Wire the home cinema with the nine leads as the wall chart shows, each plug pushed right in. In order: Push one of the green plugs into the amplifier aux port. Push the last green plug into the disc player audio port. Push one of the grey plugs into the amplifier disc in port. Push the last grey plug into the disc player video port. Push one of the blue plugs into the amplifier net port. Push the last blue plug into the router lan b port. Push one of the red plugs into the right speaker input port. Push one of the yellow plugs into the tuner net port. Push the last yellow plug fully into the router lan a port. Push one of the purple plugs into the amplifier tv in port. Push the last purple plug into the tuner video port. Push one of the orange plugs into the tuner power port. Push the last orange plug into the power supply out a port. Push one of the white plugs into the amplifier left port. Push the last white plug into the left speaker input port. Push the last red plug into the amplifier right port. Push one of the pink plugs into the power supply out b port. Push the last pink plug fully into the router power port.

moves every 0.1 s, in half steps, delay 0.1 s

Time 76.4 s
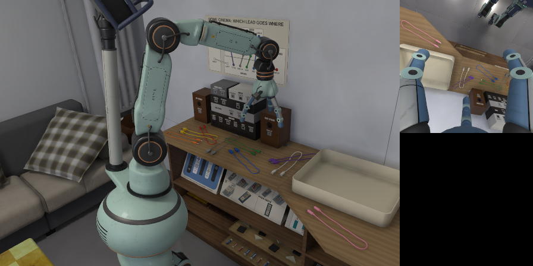C527 R550632536500600500445500584142t500418647i571541647m429541647e468549519

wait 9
R499502502t500501500i499500500m501500500
R497512514497500501500t500512500i490494500m510494500
R495526528496502500500
R490544546494502500500t500510499i491495499m509495499
R486560561491504501500t500507499i491495499m509495499
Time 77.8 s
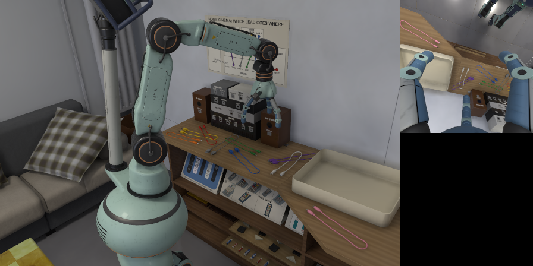C527 R550635539500600498446501584128t500428647i562536647m438536647e469549520

R483572573487504499500t500506500i490495500m510495500
R483578584488504497500t500505500i490494500m510494500
R479584589490504494500t500506500i489494500m511494500
R479586589490504492500t500507500i490494500m510494500
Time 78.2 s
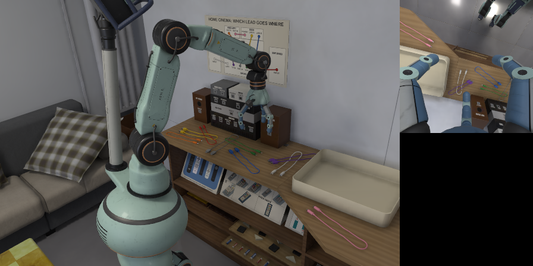C527 R546650554500599490448509585106t500436647i552530647m448530647e475552526

R479586589493504491500t500508500i490494500m510494500
R481584585496504490500t500509500i490494495m510494495
R483580579498504488500t500509500i490494492m510494492
R484572571500504489500t500509500i488493487m512493487
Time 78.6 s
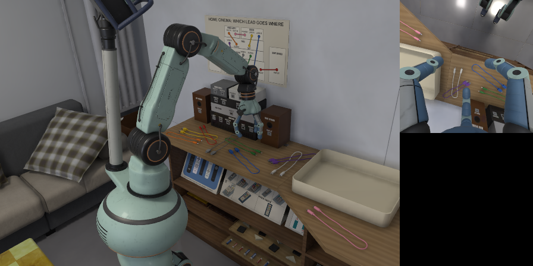C527 R542669573506598482452518586080t500445646i539523646m461523646e483558538

R487562564502504490500t500511496i489494490m511494490
R489554554503504493500t500512492i490494494m510494494
R491544544505502493500t500512489i491495498m509495498
R493534534504502495500t500513490i495497500m505497500
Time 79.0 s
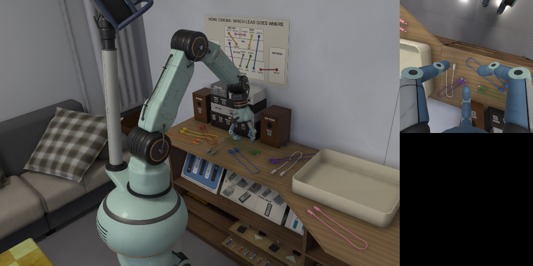C527 R539683587512598482456522587050t500459643i525515633m475515633e487565550

R495518517t500510494i496497500m504497500
R498506506501500498500t500507497i496498500m504498500
Rt500505499
Rt500504500
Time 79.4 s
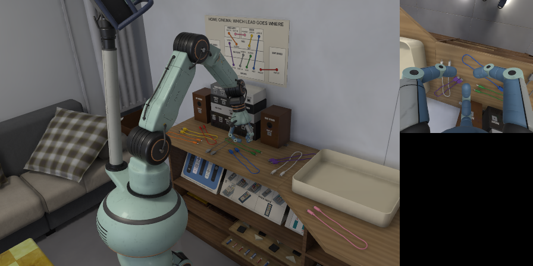C527 R538687592515597483457522588029t500473633i518510633m482510633e488568553

Rt500504500
Rt500504499i497498498m503498498 B501500501
Rt500504500i500499500m500499500 B509500511
Rt500503498i495497497m505497497 B524500528
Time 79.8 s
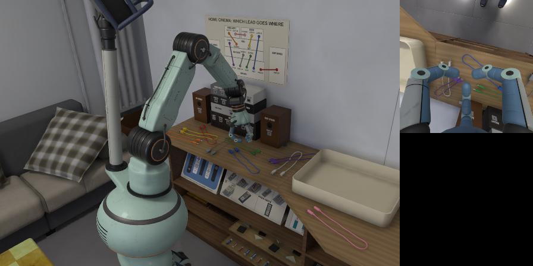C527 R538687592515597483457522588022t500479632i516509632m484509632e488568554

R506502502t500502501i501501501m499501501 B539501545
B548501554
Rt500500501 B548501554
B541501547
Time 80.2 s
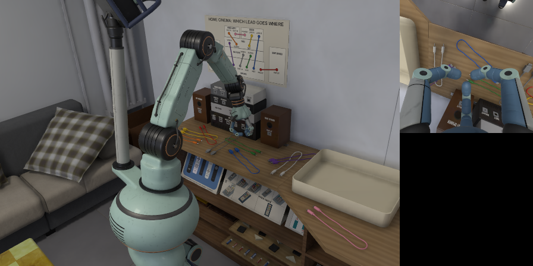C527 R541687613517597486446522581021t500481633i516509632m484509632e497568570

B527501532
B511501514
hold
hold
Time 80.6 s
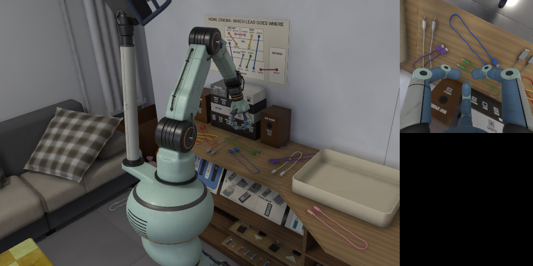C527 R541688626518597487439522576022t500481633i516510633m484510633e499568577

hold
hold
hold
hold
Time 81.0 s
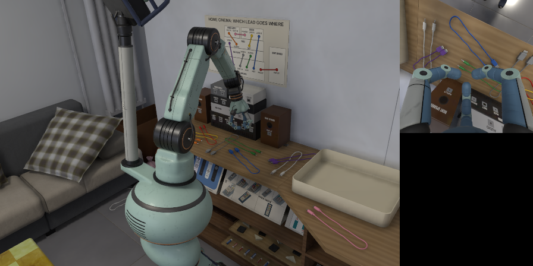C527 R541687625518597487440522577022t500481633i516510633m484510633e499568577

R500502500
R506512507
R513524512497502501500
R520540519495502502500
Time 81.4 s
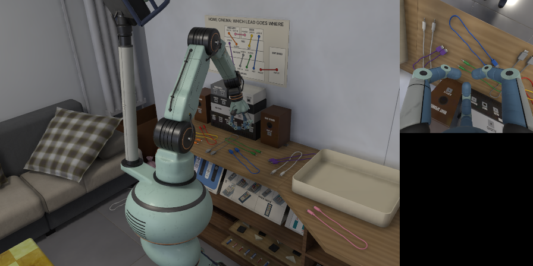C527 R541688626518597487440522577022t500481633i516510633m484510633e500568577

R526554526494502504500
R533564531495502502500
R534568533495502502500
R528570527497502501500
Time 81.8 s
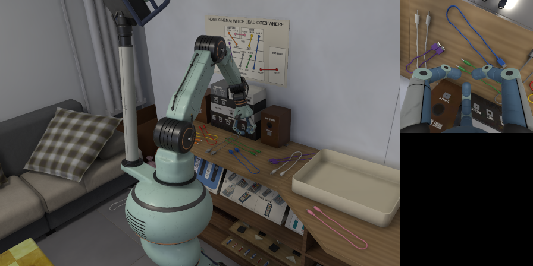C527 R547699631516597482440524577022t500481633i516510633m484510633e506579586

R520568519500502500500
R513558512
R507550505
R502538501
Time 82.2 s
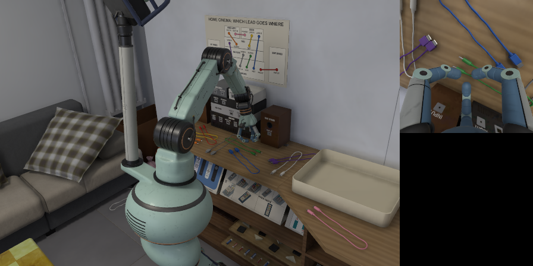C527 R551715636514597480441524577022t500481633i516510633m484510633e512594594

R500528500
R498516499
hold
hold
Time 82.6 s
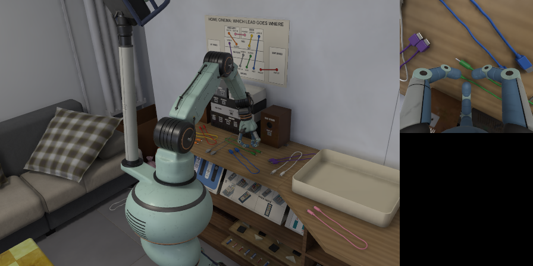C527 R551720635515597481441524577022t500481633i516510633m484510633e512596596

hold
Rt500487506
Rt500476509
Rt500476508
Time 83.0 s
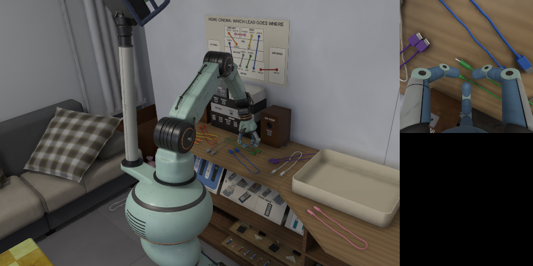C527 R551720635515597481441524577030t500469638i516510633m484510633e512596596

Rt500482504
hold
hold
hold
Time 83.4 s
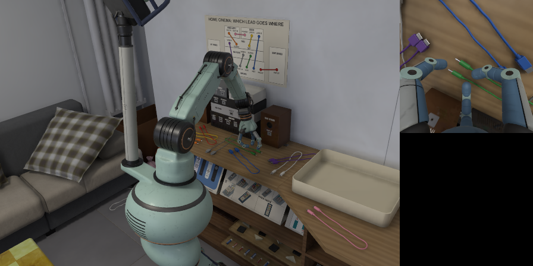C527 R551720635515597481441524577041t500452642i516510633m484510633e512596596

Rt500501499
hold
Rt500502499
Rt500501499
hold
R500502500
R501514498
R500528494499502502500
R500536494
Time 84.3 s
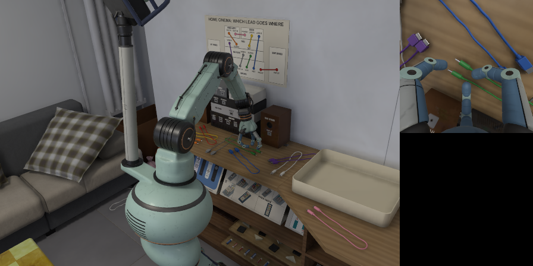C527 R551722635515597481441524577040t500453641i516510633m484510633e513598596

R500536496500500500500
R499530497
R500520500
R500510500
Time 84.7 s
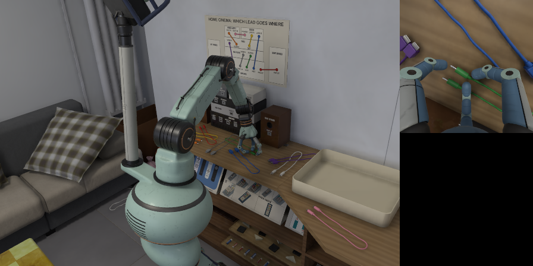C527 R551728634514597480442524578040t500453641i516510633m484510633e514602598

hold
hold
R500500500
Ri493496502m507496502
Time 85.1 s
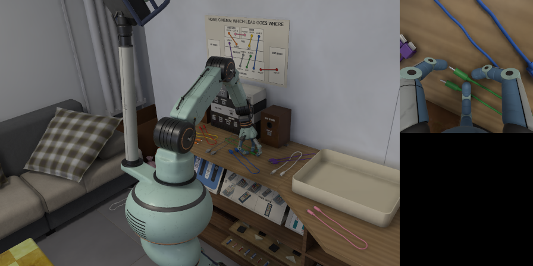C527 R551729634514597481442524578041t500453641i516510633m483510633e514602598

hold
Ri493496502m507496502
Ri493495501m507496501
Ri493495501m507496501
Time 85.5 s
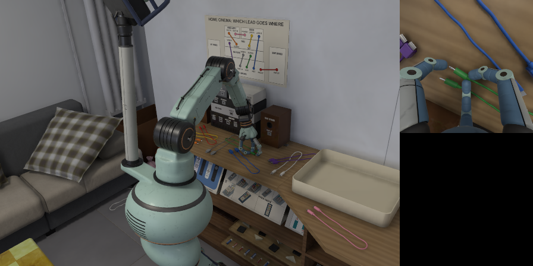C527 R551729634514597481442524578031t500453641i510506635m489506635e514602598

Ri492495499m508496500
Ri492497498m509497498
Rt500499500
Rt500499501i492499497
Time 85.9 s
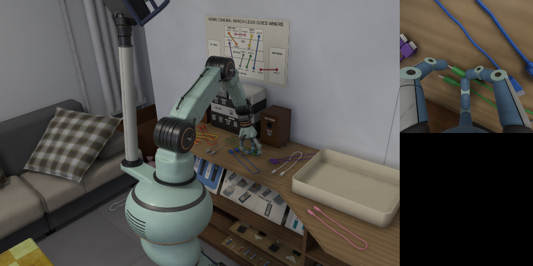C527 R551729634514597481442524578026t500453641i508502637m492502637e514602598

hold
hold
R501492498
R501478498
R502462501t500496502
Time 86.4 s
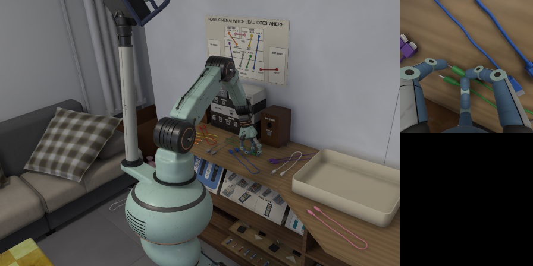C527 R551728634514597480442524577027t500452642i508502638m492502638e514600597

R502454501t500495503
R500458500t500495503
R500468500t500494503
R500484500t500493502
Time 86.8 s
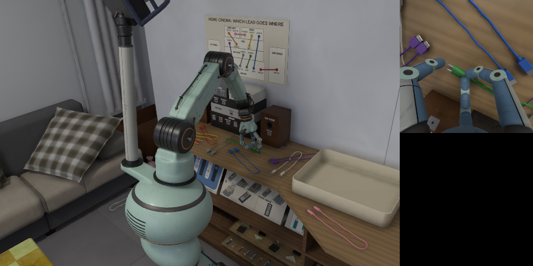C527 R551720634514597481442524578030t500447645i508502638m492502638e512595595

R500494500
hold
hold
Rt500513500
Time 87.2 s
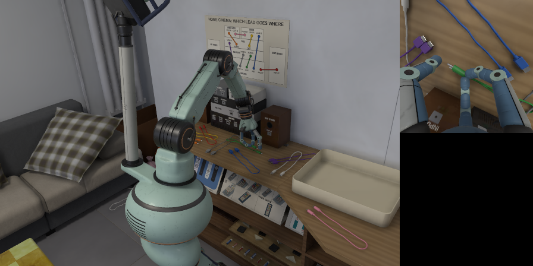C527 R551717634514597480442524578035t500440647i508502638m492502638e512594594

Rt500522501
Rt500516503
Rt500514503
Rt500515501
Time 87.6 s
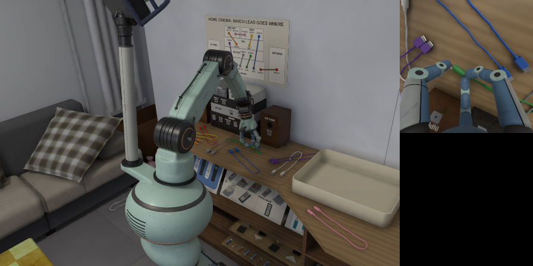C527 R551717634514597480442524578021t500460649i508502638m492502638e512594594

Rt500518499
Rt500520497
Rt500522495i492497495m508497495
hold
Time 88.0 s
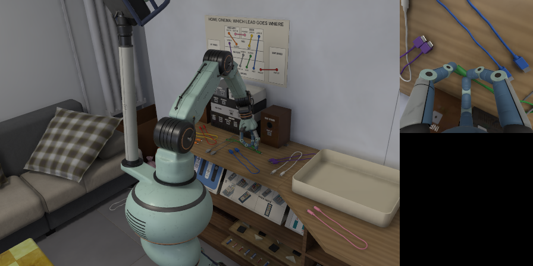C527 R551717634514597480442524577011t500476649i508503639m492504639e512594594

Rt500510497
Rt500508497
hold
hold
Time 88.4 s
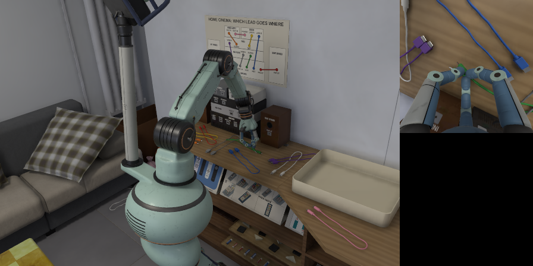C527 R551717634514597480442524577003t500488646i508503639m492503639e512594594

Rt500504498
Rt500502499
R500498500
R499486502498498499500
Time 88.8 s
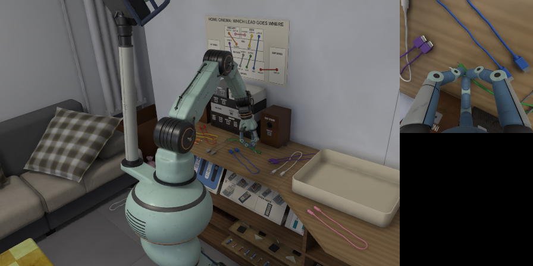C527 R551717634514597480442524577003t500488646i508503639m492503639e512594594

R495474507497494497500
R488474514495484491500
R478480521492472488500
R473490528489464485500
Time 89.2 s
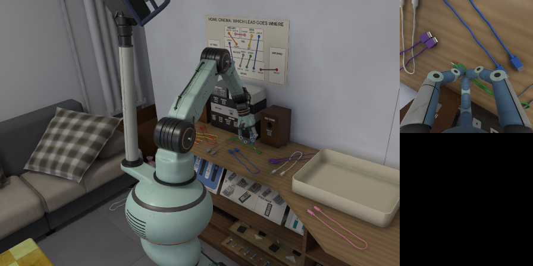C527 R550713636520596479436529571003t500488646i508503639m492503639e509592594

R472496532487460479500
R469500533487456479500
R467500534487454479500
R467502534488456478500
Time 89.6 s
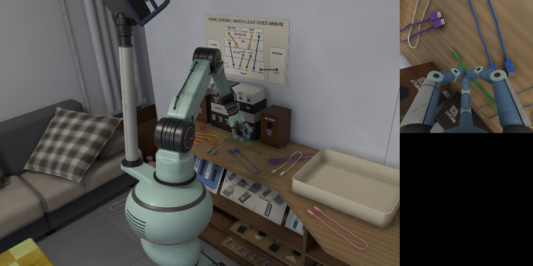C527 R544712643540590479423545545003t500488646i508503639m492503639e501592599

R466502536489456478500
R467504534489454478500
R467504534489454478500
R467504534491456479500
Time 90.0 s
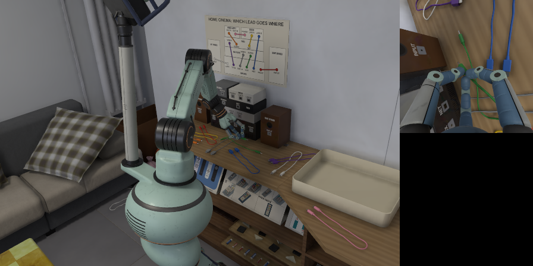C527 R537712652561579491422562509003t500488646i508502639m492503639e490594605

R464502535491454479500
R464504535491454479500
R464504535493452480500
R466504536494452483500t500499500
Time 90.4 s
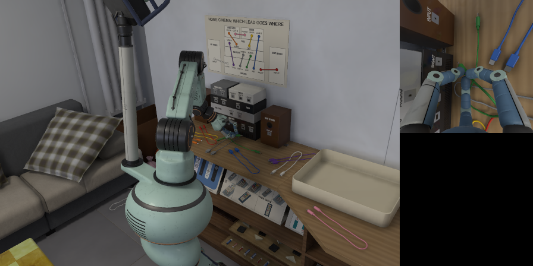C527 R530712659572570506432571483003t500488646i508502639m492503639e484596607

R465502538494452483500t500498501
R467504538496454483500t500497501
R471504540498456484500
R481504542499460487500
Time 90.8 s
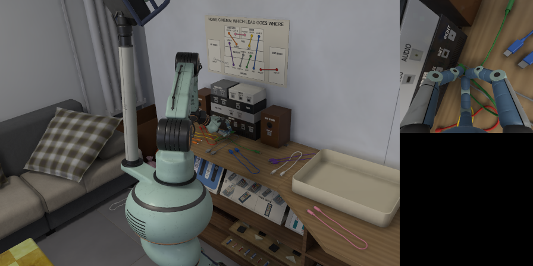C527 R523713668574561529452578459004t500485647i508501639m492502638e480598609

R489504543500466489500t500502499
R504504543500476494500t500504498i492499495
R518504540500484496500
R523502533501492498500
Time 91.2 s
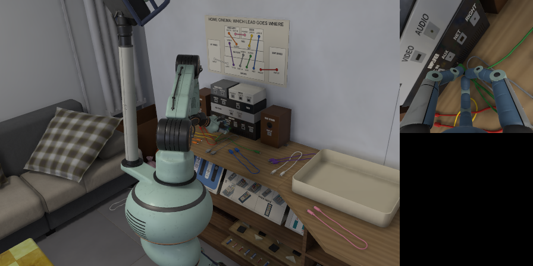C527 R522714678569556545467580450004t500486647i508501638m492502638e480601610

R521500524
R511500511
hold
hold
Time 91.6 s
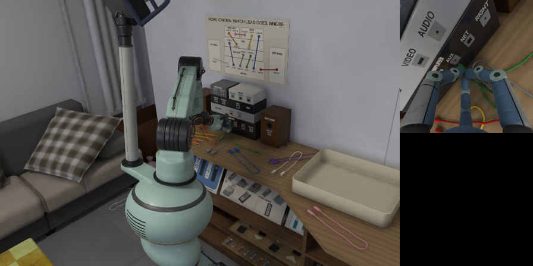C527 R525714682569556546469580449004t500486646i508501638m492502638e482603611

R501502503504500495500
R502504505508502490500
R502504505510504491500
R502502505509502493500
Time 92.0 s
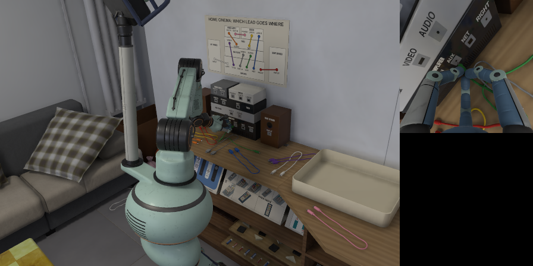C527 R526714683572550548472584454004t500486646i508501638m492502638e482606612

R503502503
R505500504
R506500507
R506502507
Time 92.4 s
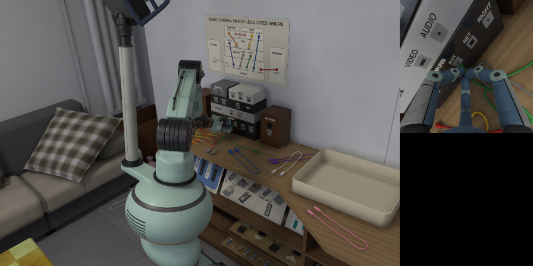C527 R527714684573548549474586455004t500486646i508501638m492502638e482607613

R506500507
R505500504
hold
hold
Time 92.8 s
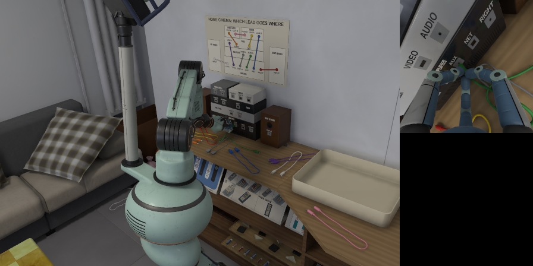C527 R527714685573548549474585455004t500487646i508502638m493502638e482608613

hold
R505500504
R508498507
R509498510
R511500511
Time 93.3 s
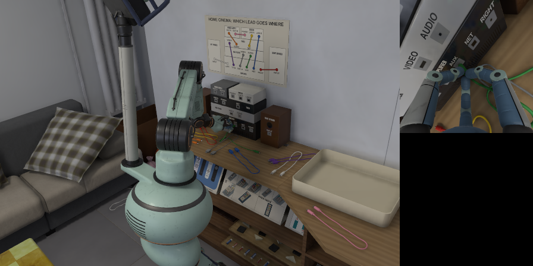C527 R528714686573548549474585455003t500487646i508502638m493503638e483608613

R511500511t500499501
R511498511
R511498511t500498502
R509500510
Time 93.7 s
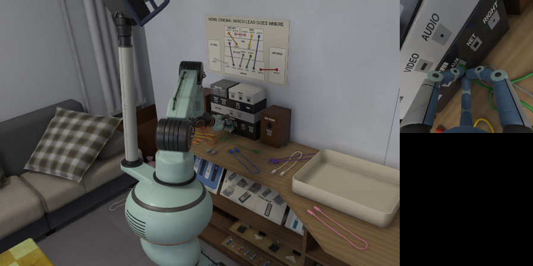C527 R529714687573548549473585455004t500486647i509503638m493504638e483609613

R508500507
Rt500501499
hold
hold
Rt500486497i492497495m507496495
